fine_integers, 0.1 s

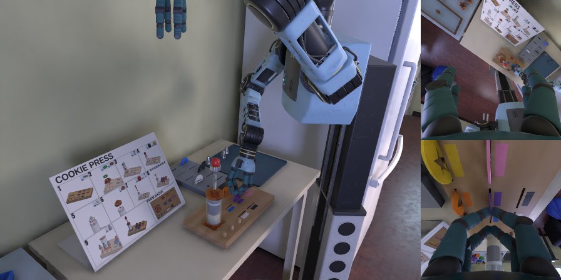R 253 -46 76, 24 33 -92, -81 59 0, 0, tips 18 -5 131, 19 7 131, -19 5 130, -19 -5 130. L 449 194 669, 0 0 -100, 0 -100 0, 112, tips 19 66 131, 19 -66 131, -19 -66 131, -19 66 131. Base. Camera 350 978 745, 1 -91 -41, -100 -2 2
25329,-4583,7596,-12573,24567,2621,0,1848,-541,13066,1857,717,13075,-1857,494,12982,-1857,-480,12976,44891,19411,66879,31409,19,-31,11170,1856,6611,13104,1857,-6608,13104,-1857,-6607,13104,-1857,6615,13101,0,0,0

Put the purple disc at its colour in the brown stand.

25456,-4710,6661,-12572,24575,2642,60,1879,1421,12008,2057,-2476,10786,-1857,-2312,11051,-1857,2253,11073,44878,19414,66880,31399,19,-17,11170,1856,6611,13104,1857,-6608,13104,-1857,-6607,13104,-1857,6615,13101,9,3,4
